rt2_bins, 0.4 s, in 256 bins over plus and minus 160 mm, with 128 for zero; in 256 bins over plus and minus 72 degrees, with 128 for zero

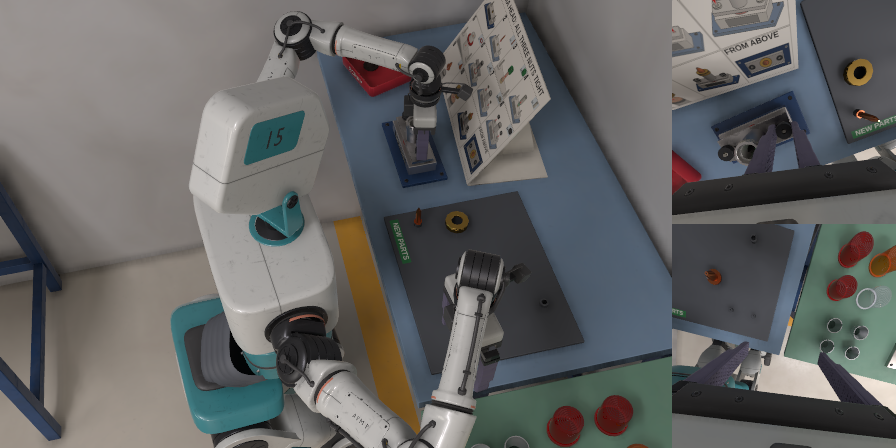R 320 -300 172, 0 0 -100, 0 -100 0, 128. L 468 253 68, 0 0 -100, -37 -93 0, 28. Base. Camera -43 -844 1425, 15 57 -81, 95 -32 -4

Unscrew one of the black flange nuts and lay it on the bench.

0 128 128 128 128 128 128 0 128 128 128 128 128 213 255 128 128 128
